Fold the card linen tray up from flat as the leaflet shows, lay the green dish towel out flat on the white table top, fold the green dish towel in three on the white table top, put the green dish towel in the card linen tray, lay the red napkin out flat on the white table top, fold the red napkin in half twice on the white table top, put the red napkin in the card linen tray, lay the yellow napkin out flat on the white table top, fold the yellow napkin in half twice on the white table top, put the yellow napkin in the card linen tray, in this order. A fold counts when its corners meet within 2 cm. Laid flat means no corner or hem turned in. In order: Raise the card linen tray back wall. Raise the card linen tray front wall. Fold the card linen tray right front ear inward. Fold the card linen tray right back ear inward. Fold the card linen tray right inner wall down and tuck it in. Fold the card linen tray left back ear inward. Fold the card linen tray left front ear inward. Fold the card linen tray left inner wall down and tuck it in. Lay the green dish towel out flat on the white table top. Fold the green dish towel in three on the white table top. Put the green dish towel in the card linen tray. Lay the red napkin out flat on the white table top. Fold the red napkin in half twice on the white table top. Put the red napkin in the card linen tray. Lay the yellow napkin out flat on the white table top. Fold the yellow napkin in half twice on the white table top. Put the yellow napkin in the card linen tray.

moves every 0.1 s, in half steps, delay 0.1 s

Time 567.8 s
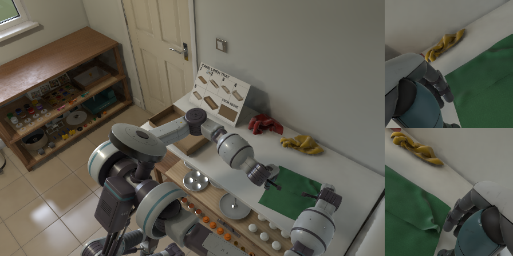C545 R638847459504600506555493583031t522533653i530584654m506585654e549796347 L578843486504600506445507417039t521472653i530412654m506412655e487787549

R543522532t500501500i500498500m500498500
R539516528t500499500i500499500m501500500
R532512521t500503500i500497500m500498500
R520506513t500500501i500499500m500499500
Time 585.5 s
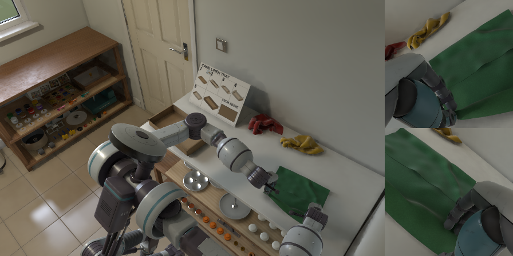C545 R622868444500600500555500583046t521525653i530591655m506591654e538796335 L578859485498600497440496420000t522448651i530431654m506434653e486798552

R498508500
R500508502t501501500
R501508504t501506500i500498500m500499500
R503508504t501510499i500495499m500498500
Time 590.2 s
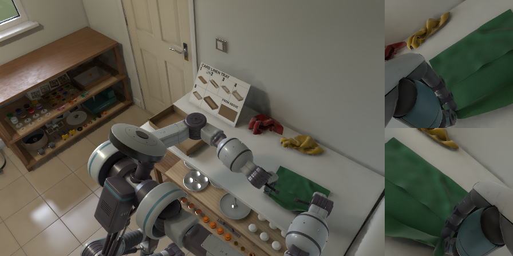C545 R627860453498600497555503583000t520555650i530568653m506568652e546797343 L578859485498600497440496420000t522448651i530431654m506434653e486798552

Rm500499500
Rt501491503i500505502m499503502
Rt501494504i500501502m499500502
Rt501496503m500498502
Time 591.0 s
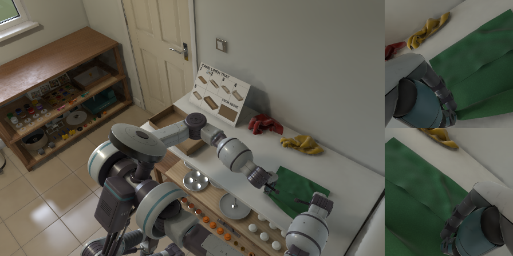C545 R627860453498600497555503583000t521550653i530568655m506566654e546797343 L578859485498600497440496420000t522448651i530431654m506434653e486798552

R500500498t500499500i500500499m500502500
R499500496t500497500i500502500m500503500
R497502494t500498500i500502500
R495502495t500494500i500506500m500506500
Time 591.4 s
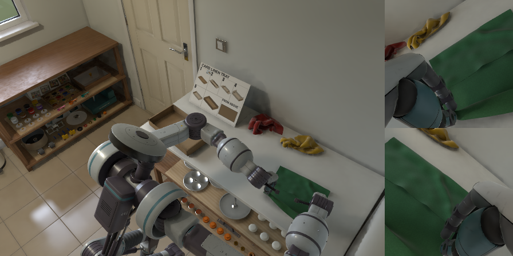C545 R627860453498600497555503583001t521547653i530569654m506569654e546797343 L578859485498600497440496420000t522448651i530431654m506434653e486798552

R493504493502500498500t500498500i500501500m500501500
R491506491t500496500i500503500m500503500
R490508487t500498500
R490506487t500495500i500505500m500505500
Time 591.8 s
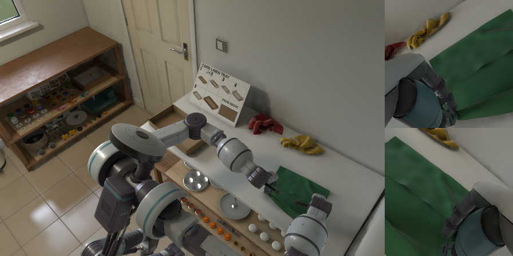C545 R626861452499600498555502583009t521543653i530573654m506573654e544797341 L578859485498600497440496420000t522448651i530431654m506434653e486798552

R492508487t500499500i500502500m500502500
R490520485t501496500i500504500m500504500
R489530483t501494500i500506500m500506500
R492528489t500490500i500509500m500509500
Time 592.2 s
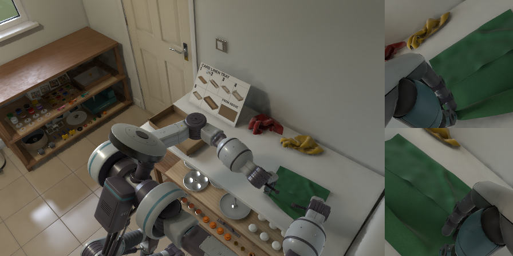C545 R624863449499600498555502583017t521540653i530577654m506577654e542796339 L578859485498600497440496420000t522448651i530431654m506434653e486798552

R497518496t500489500i500511500m500511500
R500512500t500490500i500509500m500509500
R502512500t500494500m500506500
R500512500
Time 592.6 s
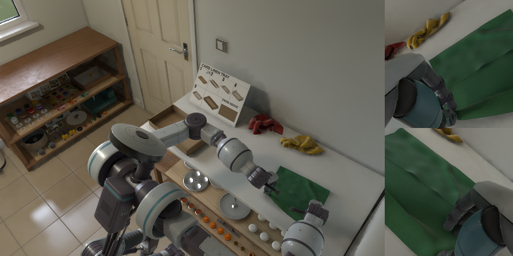C545 R623868447499600498555502583040t521528653i530588654m506589654e541796338 L578859485498600497440496420000t522448651i530431654m506434653e486798552

R500510500
R500510500i500502501
R500510500m500502501
hold
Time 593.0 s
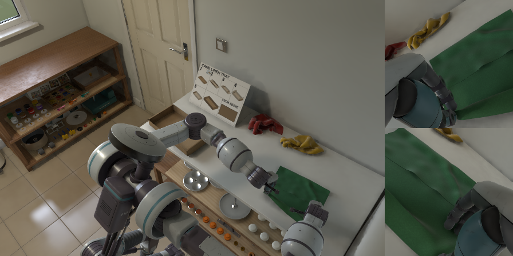C545 R623868448500600499555501583045t521525653i530590654m506590654e541796338 L577859485498600497440497420000t522448651i530431654m506434653e486798552

Rm500502501
Ri500503500m500502501
Rm500503501
hold
Ri500503501
Rt500502500i500501501m500500501
Rt500504499i500499500
R502510502t501510498i500495499m500497499
R503510504t501516497i500490498m500495499
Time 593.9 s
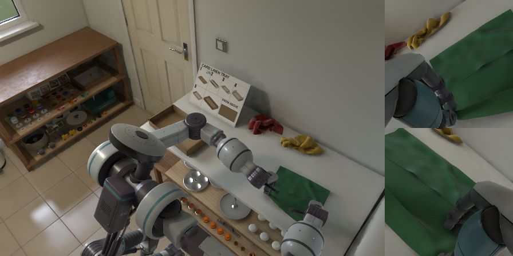C545 R623868448500600499555501583042t521527653i530590654m506590654e541796338 L577859485498600497440497420000t522448651i530431654m506434653e486798552

R503510504t501515497m500495499
Ri500492499m500496500
R502508500t500506499i500494499m500496500
R502508500t500504500m500496500
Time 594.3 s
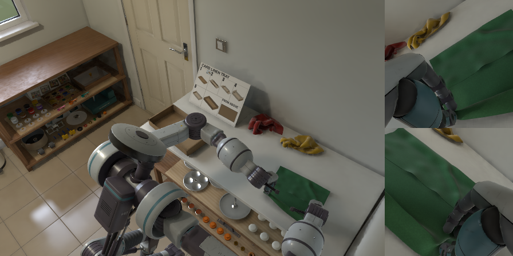C545 R624869449500600499555501583019t522543650i529580653m506584653e542797338 L577859485498600497440497420000t522448651i530431654m506434653e486798552

R500506502t500504500i500495500m500496500
R500506502t500504499m500497500
Rt500504499i500496499m500497500
R502506500t500504499i500496499m500497500
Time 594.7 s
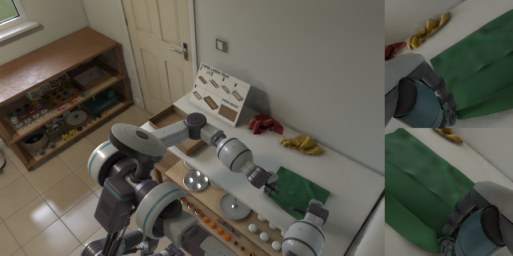C545 R624869449499600499555501583009t523547649i529575653m506579652e542797339 L577859485498600497440497420000t522448651i530431654m506434653e486798552

R502506502t500503500i500496499m500497500
hold
R500504502t500503500i500497500m500498501
R500504502
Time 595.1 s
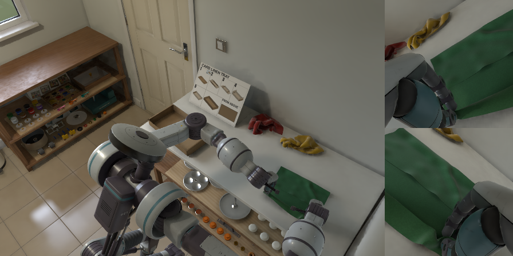C545 R624869449499600498555502583003t523550649i529572652m506575652e543797339 L577859485498600497440497420000t522448651i530431654m506434653e486798552

R502506502t500504500i500497500m500498501
R502506502t500505499i500496499m500498500
R502506502i500496499m500498500
R503506504t500506498i500495499m500497500
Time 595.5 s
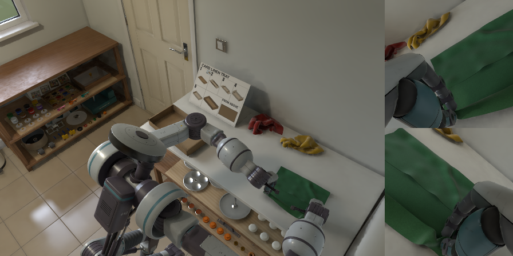C545 R625869450499600498555502583001t523551650i529571652m506573653e543797340 L577859485498600497440497420000t522448651i530431654m506434653e486798552

hold
R501506504i500495499
R501506504t500507498i500494499
R503506504m500498500
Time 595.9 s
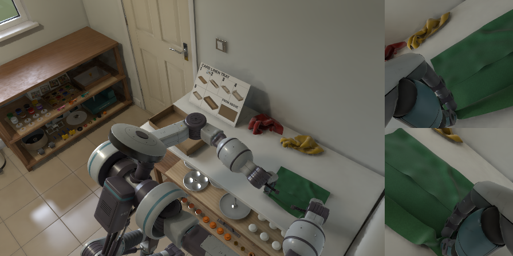C545 R625869451499600498555502583000t523550650i529570653m506571653e544797340 L577859485498600497440497420000t522448651i530431654m506434653e486798552

R503506504
Rt500509497i500494498m500497499
R500506502500500500500t500510497
R500506500
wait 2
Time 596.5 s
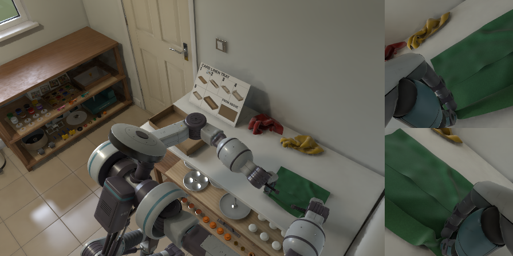C545 R625869451499600499556501583000t523550651i530570653m506571653e544797341 L577859485498600497440497420000t522448651i530431654m506434653e486798552

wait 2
R502498500
R504490501
R505480503
R505474505m501497499
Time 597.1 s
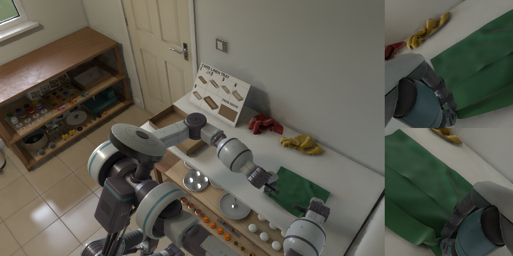C545 R626867451499600498555502583000t523550651i530570654m506571653e544797341 L578859485498600497440496420000t522448651i530431654m506434653e486798552

R507472509498500502500i500493497
R508474513
R508478513m500497499
R508482511498500500500
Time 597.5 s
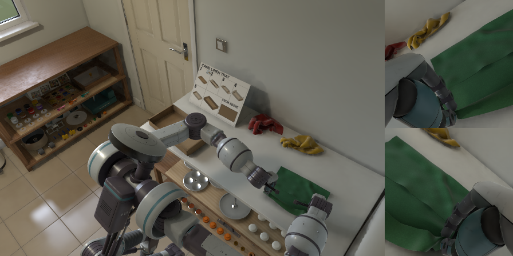C545 R627862453498600498555503583000t523550651i530571653m506570653e545797343 L578859485498600497440497420000t522448651i530431654m506434653e486798552

hold
hold
hold
hold
R505496503 L505492505
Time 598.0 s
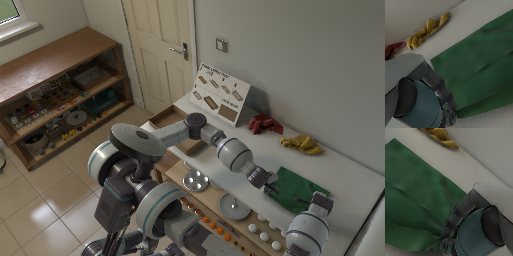C545 R628860454498600497555504583000t523550651i530571653m506570653e547797344 L578859485498600497440497420000t522448651i530431654m506434653e486798552

R507492507498500502500 L508486511498500502500
R508488511496502503500 L510480515496500503500
R508488511496502503500 L511482517496500503500
R505488509496502503500 L513480518496500503500
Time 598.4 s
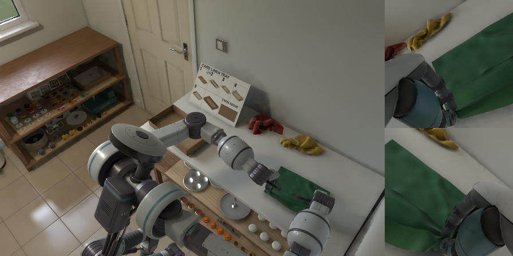C545 R629859456497600496556506583000t523550651i530571653m506570653e548797346 L579856487497600496440495420000t522448651i530431654m506434653e486797553

R507488509496500503500 L513478518496500503500
R508488511494500503500e515494518 L513478518494500503500
R510488513494502503500e517492522 L515478520494500503500
R510486515494502503500 L518476524494500503500
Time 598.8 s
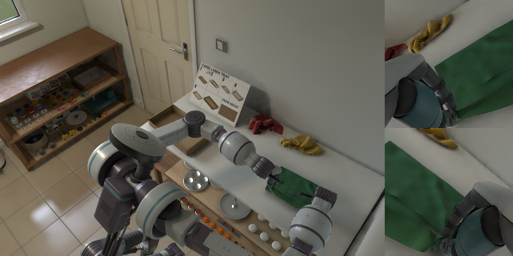C545 R631856457495600493556509582000t523550651i530571653m506570653e551797349 L582851491495600492441491420000t522448651i530431654m506434653e485796554

R510486515494502503500 L518472524495500505500e497480505
R512482514492502503500 L518468526495500505500e498462502
R511482517493502505500 L520466527494500503500e496452503
R513486516493502505500 L519474530492500503500e497466505
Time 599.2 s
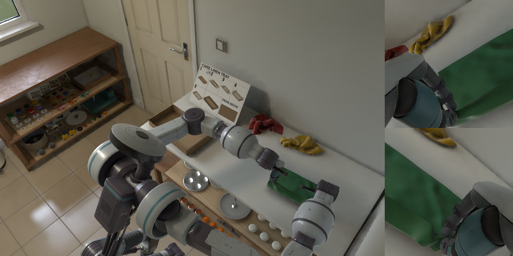C545 R633853460492599488557514581000t523550651i530571653m506570653e554796354 L585846496491599489441486421000t522448651i530431654m506434653e485792554

R513492518493502505500 L521482529493500505500
R513502518491502505500 L520500527493500505500
R513506518491500505500 L522510527493502505500
R513516516493500505500 L520524527493502505500
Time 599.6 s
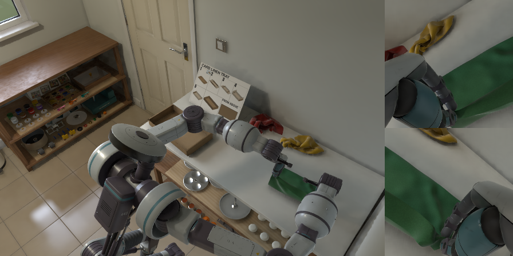C545 R635852464487598483558521579000t523550651i530571653m506570653e558796361 L589843501488598483441479422000t522448651i530431654m506434653e484788555

R513522518492502503500 L520532527493502505500
R513526518492502503500 L518538528493500505500
R513524518493502505500 L518538528492500503500
R510522515493502505500 L518534526494500503500
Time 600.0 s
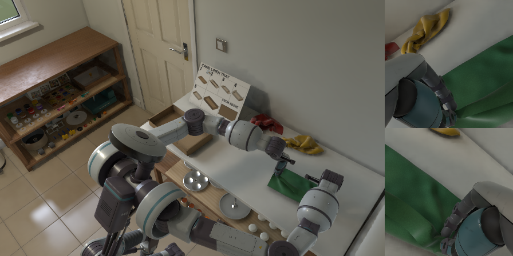C545 R638856467484596478557527577000t523550651i530571653m506570653e562796368 L593850507483596478442473423000t522448651i530431654m506434653e485793554

R510518513494500503500 L518528524494502503500e505512493
R510514511494500503500 L517524520494500503500
R510512511 L515522520496500503500
R510512511496502503500 L513524520496500503500
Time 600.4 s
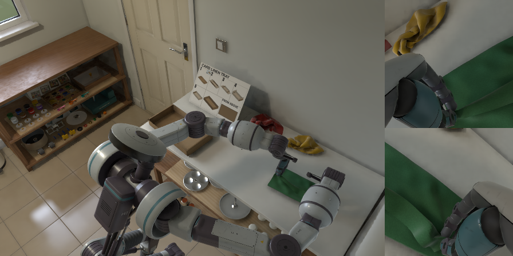C545 R640859470481595474557532576000t523550651i530571653m506570653e565797375 L597855511480595474442468425000t522448651i530431654m506434653e486796553

R508510511496502503500 L513522520496500503500
R505510509494500503500 L513520518496500503500
R505510507 L511518517
R505508509496500503500 L510518515496500501500
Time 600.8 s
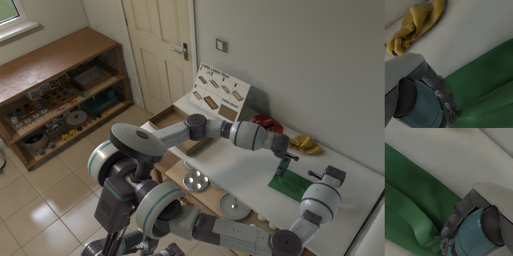C545 R641862471479593472557536574000t523550651i530571653m506570653e567797379 L599860515478593472443464426000t522448651i530431654m506434653e487799551

R505508509496502503500 L508518513
L505512509
L503504506500500500500
hold
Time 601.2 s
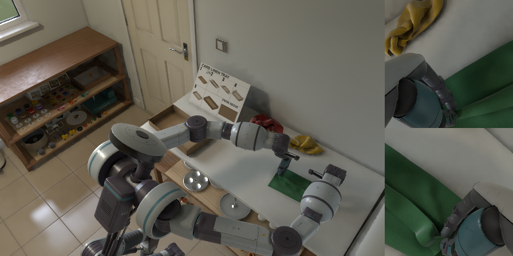C545 R642863473477593470557538573000t523550651i530571653m506570653e568798383 L601863518478593470443463427000t522448651i530431654m506434653e487802550

hold
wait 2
L500500500
hold
hold
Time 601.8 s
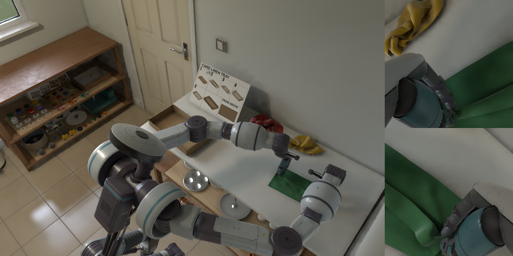C545 R642863473477593470557538573000t523550651i530571653m506570653e568798383 L601863518478593470443463427000t522448651i530431654m506434653e487802550

hold
R505500503e503492508 L503500506500500502500
R507502509 L506502511498500502500
R508502515498500502500 L510502515
R509504519 L511504517498500500500
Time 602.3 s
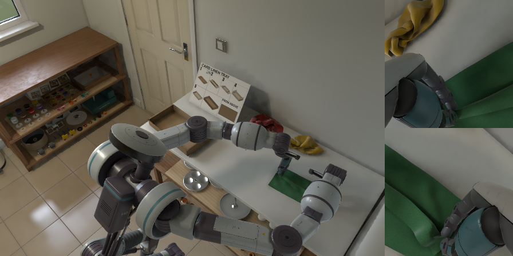C545 R643863473477593470557538573000t523550651i530571653m506570653e568797384 L601863519477593470443462427000t522448651i530431654m506434653e487801549

R511502519496500503500 L513502516498500502500
R511502517 L513504516498500502500
R510500513 L512502514
R507500509498500500500 L508502515498500500500
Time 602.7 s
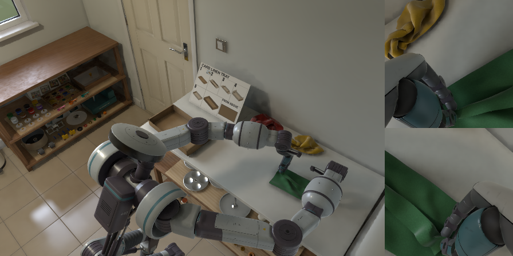C545 R644864477475592468556540573000t523550651i530571653m506570653e570797390 L604863522475592468444460428000t522448651i530431654m506434653e489802546

L505500507
R501500504
hold
hold
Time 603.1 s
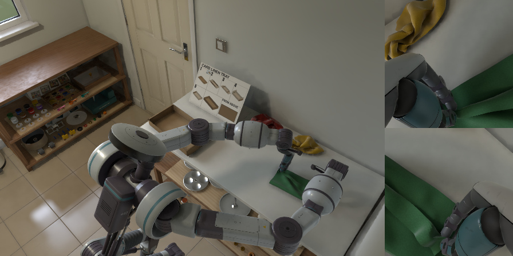C545 R645864478475591468556541572000t523550651i530571653m506570653e571797392 L605863524475591467444459428000t522448651i530431654m506434653e490802544

hold
hold
hold
R500500502502500498500 L500500500502500500500t501490497i500509497
R502498502504500497500 L500500502504500497500t501497499i500505498m500499500
